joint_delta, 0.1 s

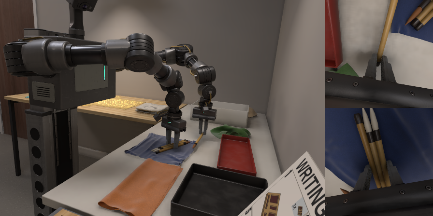R joints 99 -19 -120 74 -60 17 -58, 482 100 795, 0 0 -100, -90 44 0, 36. L joints 102 28 -122 86 -64 12 58, 581 275 818, 0 0 -100, -100 0 0, 11. Torso joints 654. Base. Camera 769 -762 1161, -36 91 -22, 92 38 5

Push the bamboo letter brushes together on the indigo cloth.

R501500499499501502495498 L500500500500500500500495 B500500500
